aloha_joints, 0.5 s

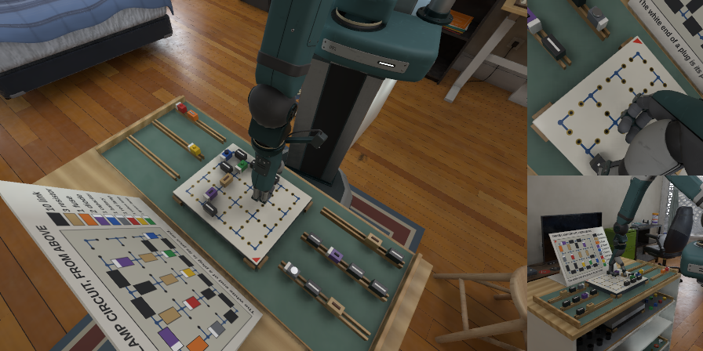R joints 6 42 115 22 2, 452 -26 97, -59 9 -80, 79 -12 -60, 26, tips 12 35 125, 23 75 99, 5 77 105. Torso joints 716. Base. Camera 785 68 599, -53 -20 -83, -43 90 5
[0.109, 0.735, 2.015, 0.388, 0.043, 0.27, 0.012, 0.035, 0.125, 0.023, 0.075, 0.099, 0.005, 0.077, 0.105, 0.716, 0.000, 0.000, 0.000]

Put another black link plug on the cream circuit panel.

[-0.052, 0.786, 1.890, 0.465, 0.204, 0.28, 0.012, 0.034, 0.125, 0.023, 0.075, 0.099, 0.005, 0.076, 0.105, 0.716, 0.000, 0.000, 0.000]
